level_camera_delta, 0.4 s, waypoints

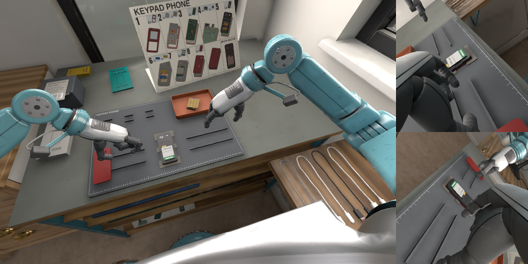R 70 381 309, -4 99 11, -96 0 -28, 51, tips 15 1 124, 15 92 125, 6 43 74. L -218 436 223, 2 99 -17, -95 -4 -31, 31, tips 16 -15 108, 16 -78 108, 6 -44 74. Base. Camera 481, 0 81 58, 100 0 0

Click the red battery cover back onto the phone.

R500500500500500500499t501500500i500500500m500500500 L435510486518500502501t500500500i500500500m500500500
